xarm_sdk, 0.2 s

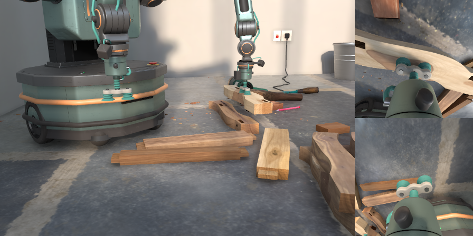R 481 -230 220, 0 0 -100, -56 -83 0, 40. L 377 486 115, 0 0 -100, 86 -51 0, 0. Camera 1143 -680 378, -69 68 -26, 71 71 -3
right.set_servo_cartesian([480.6, -229.9, 219.7, 179.9, 0.0, -33.9])
right.set_gripper_position(850)
left.set_servo_cartesian([376.8, 486.2, 115.1, -179.9, 0.0, 59.0])
left.set_gripper_position(0)

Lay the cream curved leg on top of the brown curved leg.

right.set_servo_cartesian([480.7, -229.8, 219.9, 179.9, 0.0, -33.9])
left.set_servo_cartesian([362.0, 468.6, 118.1, -180.0, 0.1, 58.9])
